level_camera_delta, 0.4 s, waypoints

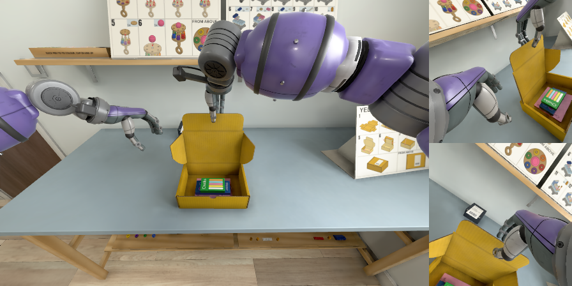R -4 196 431, 0 99 14, 0 -14 99, 25, tips 15 27 124, 21 68 125, 4 67 125, -12 67 122. L -206 255 382, 31 95 4, -42 17 -89, 62, tips 15 -8 125, 21 -85 125, 4 -86 125, -13 -86 122. Base. Head 0 36. Camera 479, 0 58 81, 100 0 0

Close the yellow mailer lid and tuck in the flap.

R500503496500500500489t500505500i500493500m500492500r500494500 L500500500500500500501t500500500i500500500m500500500r500500500
